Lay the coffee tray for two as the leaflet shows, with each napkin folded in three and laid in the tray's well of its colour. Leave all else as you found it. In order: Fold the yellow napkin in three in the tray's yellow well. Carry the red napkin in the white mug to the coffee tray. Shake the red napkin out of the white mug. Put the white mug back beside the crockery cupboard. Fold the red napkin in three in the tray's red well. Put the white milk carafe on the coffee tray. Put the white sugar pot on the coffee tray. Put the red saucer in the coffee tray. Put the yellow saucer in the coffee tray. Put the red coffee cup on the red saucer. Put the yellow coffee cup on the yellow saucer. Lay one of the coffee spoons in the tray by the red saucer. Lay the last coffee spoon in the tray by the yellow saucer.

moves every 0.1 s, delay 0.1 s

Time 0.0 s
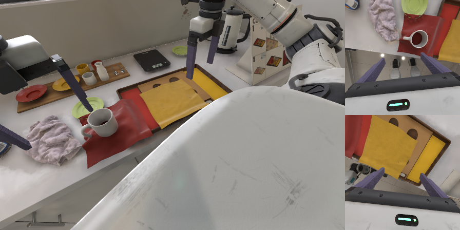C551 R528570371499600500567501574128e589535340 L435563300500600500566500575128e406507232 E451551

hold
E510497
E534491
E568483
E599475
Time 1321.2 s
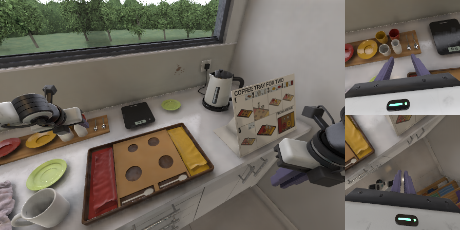C539 R573595291504599515595501470010e632540242 L394601355476579556592500540062e368533256 E497539

R498500502500499500500 L484501488500497500500 B500500488
R497500502 L485501489500497501500 B500500490
L488500491500497501500 B500500491
R498500502500499500500 L491500492499498500500 B500500493
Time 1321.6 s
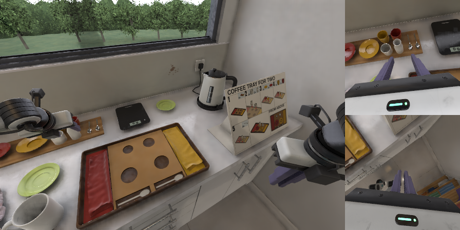C539 R572595293504599515596501471010e632541244 L387601350473579555589500545062e365533251 E497539

R498500502 L492500493 B500500495
R497500502 L493500494500498500500 B500500496
R497500502500499500500 L494500496
R498500502 L496500497
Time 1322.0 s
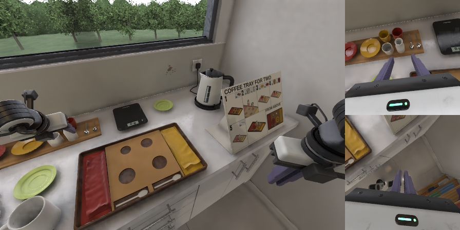C539 R570595294504599515596501473010e631542246 L383601347471579554588500547062e364534247 E497539

R498500502 L497500497
L498500497
L499500499500499500500
hold
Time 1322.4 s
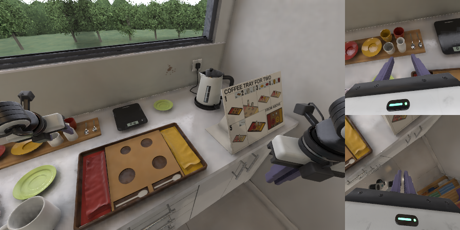C539 R569595295504599515596501473010e630542247 L382601346471579553588500548062e363534246 E497539

hold
hold
E506500
E528500
E559500
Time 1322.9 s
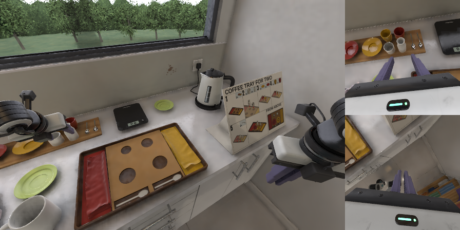C539 R570595294504599515596501473010e631542247 L382601346471579553588500548062e363534247 E499539

E586500
E596500
E584500
E555500
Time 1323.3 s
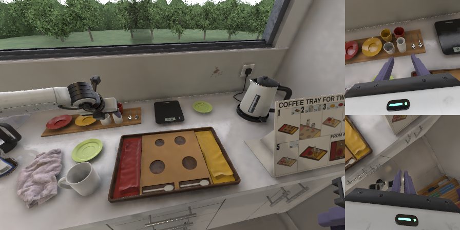C539 R588601272508599514584501446010e633548209 L425607377488579559598500520062e377539287 E520539

hold
hold
hold
hold
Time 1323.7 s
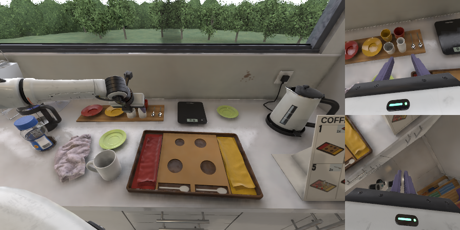C539 R597598256510599512573501432010e629545186 L454604388498579561600500502062e392537308 E526539

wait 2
L500501503
L500503507500500500495
L500507512
L500509516
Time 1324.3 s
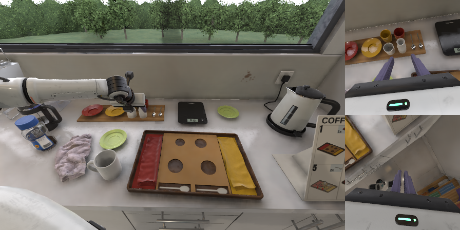C539 R597598256510599512573501432010e629545186 L455606391499580561600500502062e393537310 E526539

L499510519500500500505
L499511521500500500496
L499511520
L500509518
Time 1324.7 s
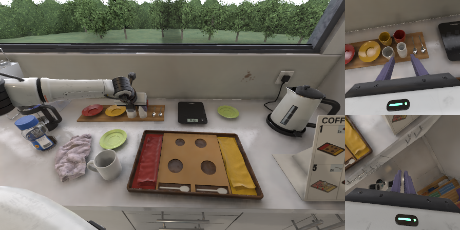C539 R597598256510599512573501432010e629545186 L454611400499580560600500502057e398538313 E526539

L500506513500500500506
L500503509
L500501504
L500501501
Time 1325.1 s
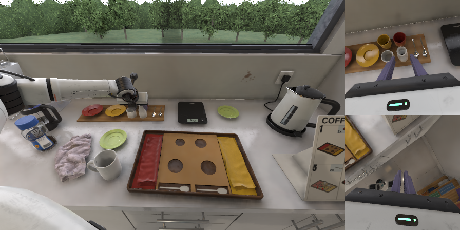C539 R597598256510599512573501432010e629545186 L454613404499580560600500502053e400539315 E526539

hold
L500500500
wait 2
L500501501500500500503
L500502502
L500504503
